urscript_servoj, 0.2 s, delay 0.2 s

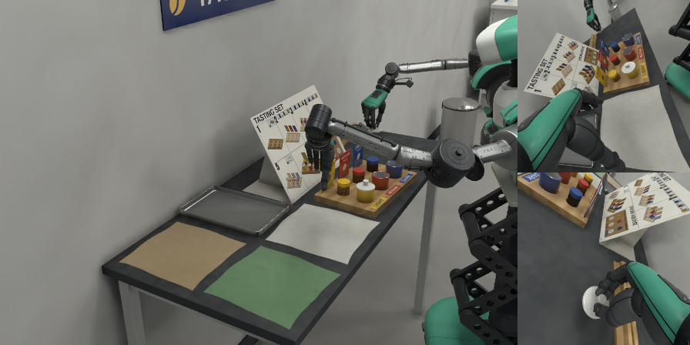R joints 70 94 -70 91 125 -61 -64, 448 -469 889, 1 0 -100, 64 77 1, 10, tips 15 32 124, 23 58 125, 6 57 125, -10 40 58, -21 40 53. L joints 91 39 -48 48 98 -107 -76, 595 307 1022, 0 0 -100, 0 100 0, 96, tips 15 12 123, 21 -106 124, 4 -106 125, -13 -107 122, -28 -104 102. Torso joints 210. Base. Camera 523 1688 1676, 16 -89 -42, -99 -17 -3
servoj([1.2303, 1.6449, -1.2151, 1.5955, 2.1841, -1.0635, -1.1181]) # right
rq_move(228) # right
set_thumb([0.015, 0.032, 0.124]) # right
set_index([0.023, 0.058, 0.125]) # right
set_middle([0.006, 0.057, 0.125]) # right
set_ring([-0.010, 0.040, 0.058]) # right
set_little([-0.021, 0.040, 0.053]) # right
servoj([1.5921, 0.6839, -0.8385, 0.8370, 1.7111, -1.8602, -1.3322]) # left
rq_move(0) # left
set_thumb([0.015, 0.012, 0.123]) # left
set_index([0.021, -0.106, 0.124]) # left
set_middle([0.004, -0.106, 0.125]) # left
set_ring([-0.013, -0.107, 0.122]) # left
set_little([-0.028, -0.104, 0.102]) # left
set_torso([0.210])
set_base([0.000, 0.000, 0.0000])

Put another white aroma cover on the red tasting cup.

servoj([1.2316, 1.7105, -1.1789, 1.8293, 2.1498, -1.0464, -1.0134]) # right
rq_move(255) # right
set_thumb([0.016, 0.040, 0.122]) # right
set_index([0.023, 0.055, 0.124]) # right
set_middle([0.006, 0.054, 0.124]) # right
set_ring([-0.010, 0.041, 0.057]) # right
set_little([-0.021, 0.041, 0.051]) # right
